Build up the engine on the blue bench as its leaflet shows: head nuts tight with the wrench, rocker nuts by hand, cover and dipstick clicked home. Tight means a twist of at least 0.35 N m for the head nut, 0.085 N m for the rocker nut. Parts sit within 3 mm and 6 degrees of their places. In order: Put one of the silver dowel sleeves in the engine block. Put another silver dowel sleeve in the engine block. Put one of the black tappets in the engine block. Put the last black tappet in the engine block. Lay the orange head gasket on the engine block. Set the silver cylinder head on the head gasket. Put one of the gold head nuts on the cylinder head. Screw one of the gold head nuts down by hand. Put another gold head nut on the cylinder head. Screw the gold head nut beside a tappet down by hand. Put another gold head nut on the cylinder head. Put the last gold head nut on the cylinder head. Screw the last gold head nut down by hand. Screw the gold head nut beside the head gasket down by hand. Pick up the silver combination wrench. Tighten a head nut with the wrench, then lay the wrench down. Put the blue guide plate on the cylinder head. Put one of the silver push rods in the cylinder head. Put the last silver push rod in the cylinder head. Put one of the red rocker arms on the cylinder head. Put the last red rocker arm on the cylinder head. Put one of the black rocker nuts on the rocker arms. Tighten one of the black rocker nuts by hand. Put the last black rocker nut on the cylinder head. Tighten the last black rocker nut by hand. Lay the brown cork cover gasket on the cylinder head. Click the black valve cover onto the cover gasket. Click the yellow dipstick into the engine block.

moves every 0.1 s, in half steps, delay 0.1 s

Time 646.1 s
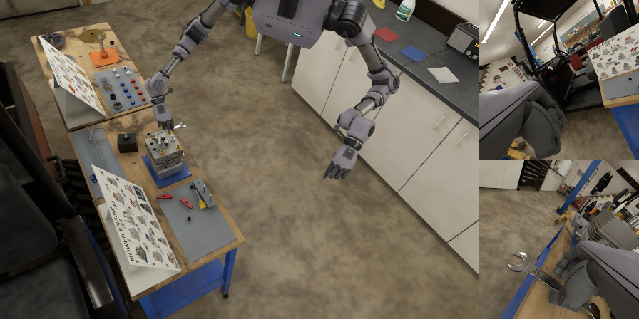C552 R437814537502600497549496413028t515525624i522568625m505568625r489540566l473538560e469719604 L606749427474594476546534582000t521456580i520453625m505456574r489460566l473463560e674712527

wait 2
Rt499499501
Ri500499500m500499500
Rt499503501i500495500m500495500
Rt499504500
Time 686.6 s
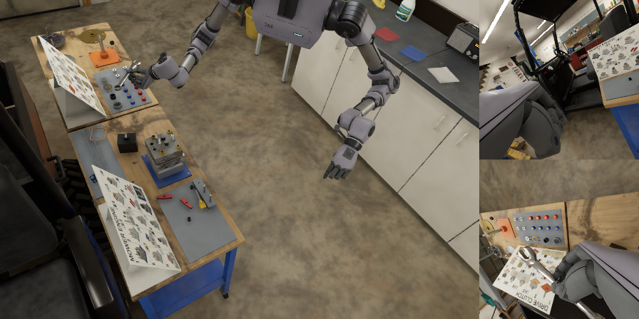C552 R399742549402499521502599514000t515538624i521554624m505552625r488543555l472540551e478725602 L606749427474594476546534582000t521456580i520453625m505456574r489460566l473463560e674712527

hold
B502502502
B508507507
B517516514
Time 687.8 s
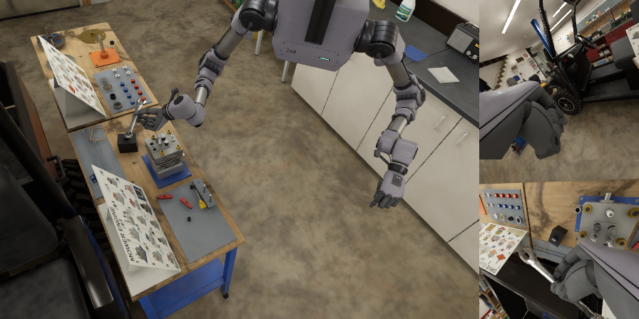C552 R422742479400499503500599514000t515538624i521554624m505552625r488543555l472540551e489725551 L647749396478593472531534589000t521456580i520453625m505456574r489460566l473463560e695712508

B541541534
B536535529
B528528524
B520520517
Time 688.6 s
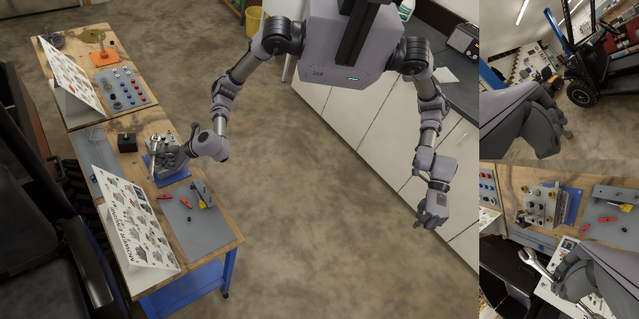C552 R444742435400499491498599513000t515538624i521554624m505552625r488543555l472540551e504725510 L678749380482594470520534592000t521456580i520453625m505456574r489460566l473463560e714712495

hold
hold
hold
hold
R500512500
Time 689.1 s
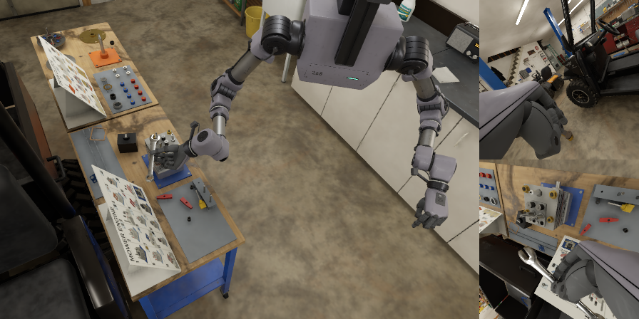C552 R444742436400499491498599513000t515538624i521554624m505552625r488543555l472540551e504725511 L678749380482594470520534592000t521456580i520453625m505456574r489460566l473463560e714712496

R500524500
R500542500
R500552500500502500500
R500558500
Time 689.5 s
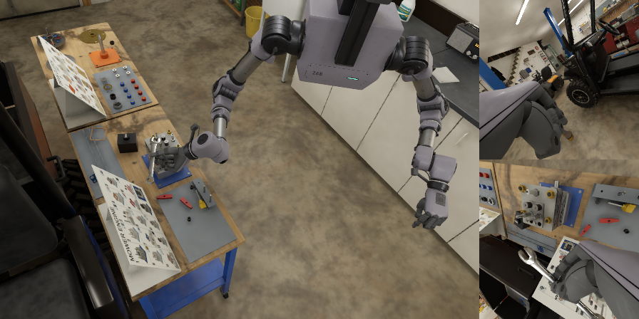C552 R444747436400499491498599513000t515538624i521554624m505552625r488543555l472540551e506726510 L678749380482594470520534592000t521456580i520453625m505456574r489460566l473463560e714712496

R500558500
R500560500500500498500
R500558502
R500558502
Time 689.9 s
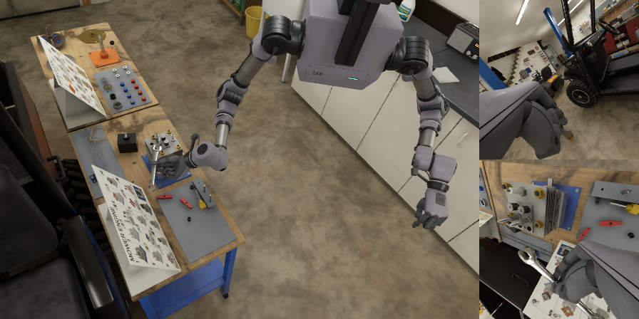C552 R444761436400500492498599513000t515538624i521554624m505552625r488543555l472540551e513729508 L678749380482594470520534592000t521456580i520453625m505456574r489460566l473463560e714712496

R501560504500502500500
R502550510
R503542516
R502532520
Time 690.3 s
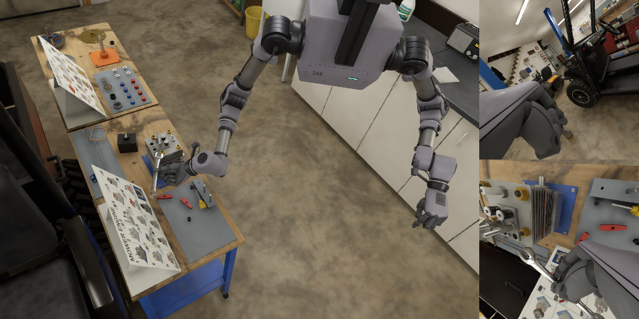C552 R444771437400499493498599513000t515538624i521554624m505552625r488543555l472540551e516731506 L678749380482594470520534592000t521456580i520453625m505456574r489460566l473463560e714712496

R503520516
R502510508
hold
hold
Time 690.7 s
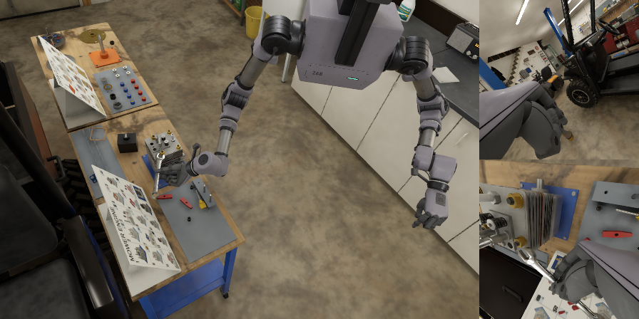C552 R445776440400499493499599513000t515538624i521554624m505552625r488543555l472540551e517731508 L678749380482594470520534592000t521456580i520453625m505456574r489460566l473463560e714712496

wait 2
R500500500500498500500
R500502502
R501504504500498498500
R499506504500498498500
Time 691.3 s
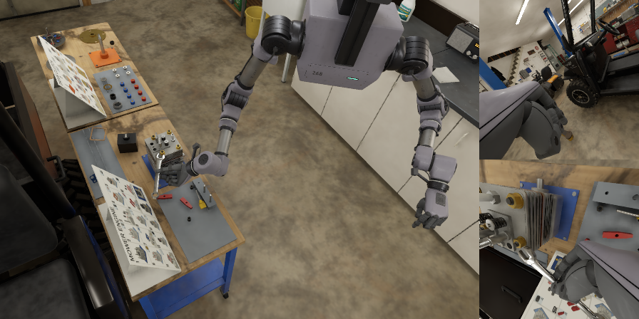C552 R445776440400500492499599513000t515538624i521554624m505552625r488543555l472540551e517731509 L678749380482594470520534592000t521456580i520453625m505456574r489460566l473463560e714712496

R498506502500498500500
R500506502
R500506500
R500506500
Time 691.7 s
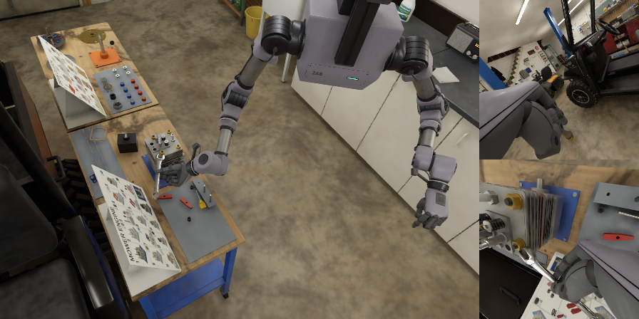C552 R445778441400500491499599513000t515538624i521554624m505552625r488543555l472540551e517731509 L678749380482594470520534592000t521456580i520453625m505456574r489460566l473463560e714712496

R500504498t502514495i499490495m500490494
Ri499491496
R500502500t501511496
Rt502517493i500495499m500493496
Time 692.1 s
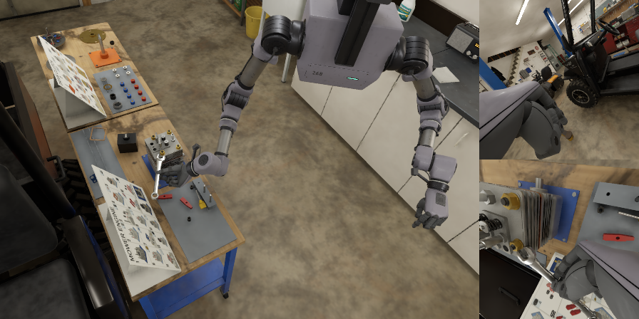C552 R445779440400500491499599513000t516541623i521551623m505550624r488543555l472540551e517731509 L678749380482594470520534592000t521456580i520453625m505456574r489460566l473463560e714712496

hold
hold
Ri499493497m500491496
hold
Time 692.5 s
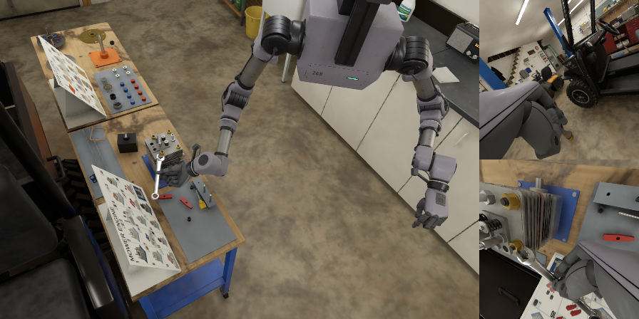C552 R445779441400500491499599513000t516543623i521552624m505551624r488543555l472540551e517731509 L678749380482594470520534592000t521456580i520453625m505456574r489460566l473463560e714712496

hold
hold
hold
R500498502
hold
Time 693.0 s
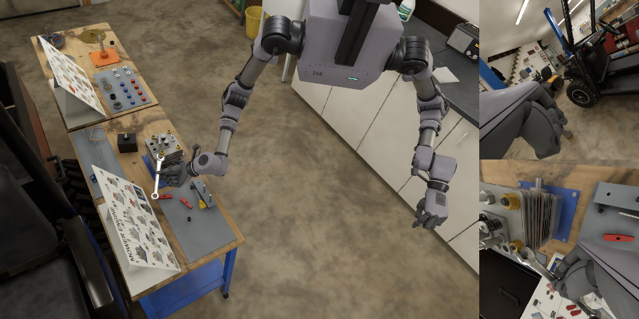C552 R445779441400500491499599513000t516543623i521552624m505551625r488543555l472540551e517731509 L678749380482594470520534592000t521456580i520453625m505456574r489460566l473463560e714712496

Rt502514494m500491495
hold
Rt501512495i500494497m500492495
Rt501510496i500495498m500493496
Rt501509497m500494497
Rt501508497i500496498m500495497
Rt501507497
R500498500
Rt501506498i500497499
R500496500m500496498
R500494500
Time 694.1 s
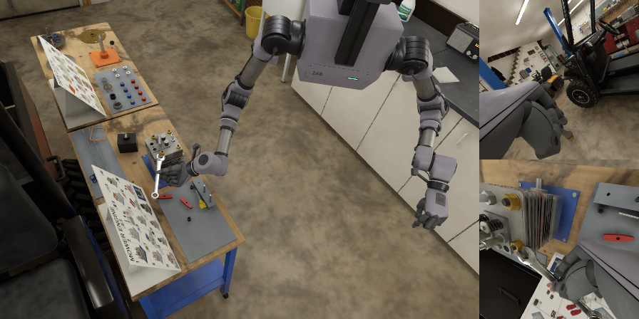C552 R445779441400500491499599513000t516542623i521552624m505550624r488543555l472540551e517731509 L678749380482594470520534592000t521456580i520453625m505456574r489460566l473463560e714712496

Ri500496499
hold
R500498500
hold
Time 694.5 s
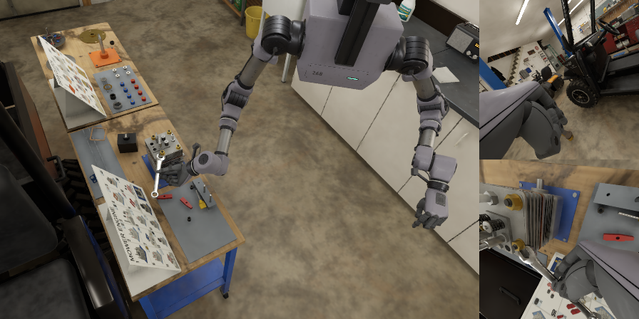C552 R445778441400500491499599513000t516542623i521552624m505550624r488543555l472540551e517731509 L678749380482594470520534592000t521456580i520453625m505456574r489460566l473463560e714712496

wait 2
R500500500500500498500
R500498500499498496500
R500496500501498494500
R500494502502498491500
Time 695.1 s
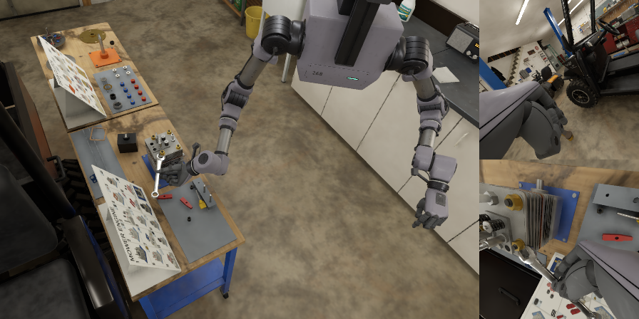C552 R445778441400502490500599513000t516542623i521552624m505550624r488543555l472540551e517731510 L678749380482594470520534592000t521456580i520453625m505456574r489460566l473463560e714712496

R500496502502500489500
R500496502500500490500
R500496502500498492500
R500496502502498491500
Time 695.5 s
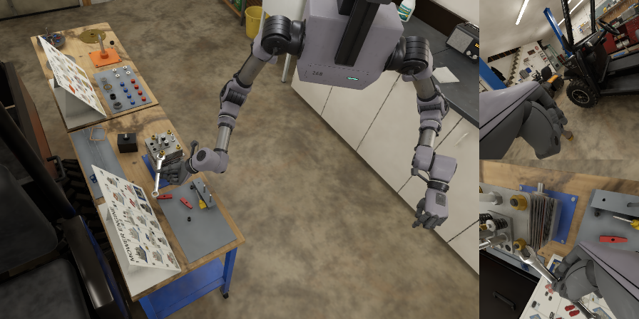C552 R445777441401508490507599514000t516542623i521552624m505550624r488543555l472540551e515730511 L678749380482594470520534592000t521456580i520453625m505456574r489460566l473463560e714712496

R500496502502500491500i500495498
R500496502500500492500
hold
R500498502501500496500
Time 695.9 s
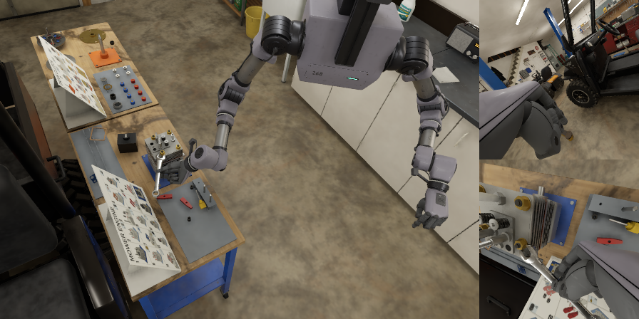C552 R445777441402514489513598515000t516542623i521552624m505550624r488543555l472540551e513728512 L678749380482594470520534592000t521456580i520453625m505456574r489460566l473463560e714712496

hold
hold
hold
hold
R500500502502498500500
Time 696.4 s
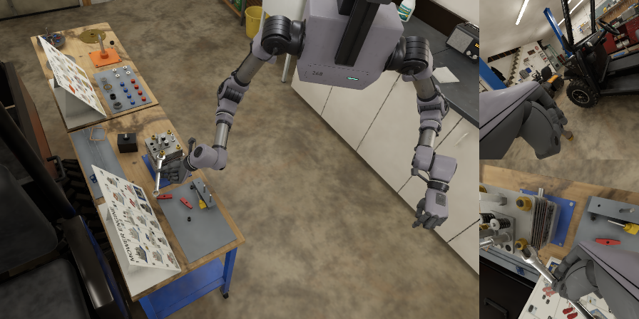C552 R445776441402516489515598515000t516542623i521552624m505550624r488543555l472540551e512728513 L678749380482594470520534592000t521456580i520453625m505456574r489460566l473463560e714712496

R500498502504498499500
R500498502506498499500
R500498502506500499500
R500500502506498499500t501505498i500494497
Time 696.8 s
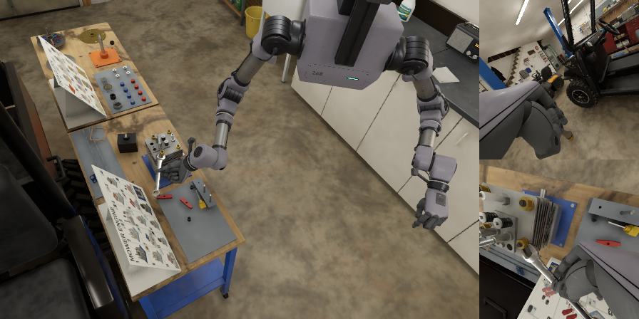C552 R445776441402517488515597518000t516542623i521553624m505550624r488543555l472540551e512728513 L678749380482594470520534592000t521456580i520453625m505456574r489460566l473463560e714712496

R500500502506498499500
R500498502506498499500
R500498502506500499500
R500498502
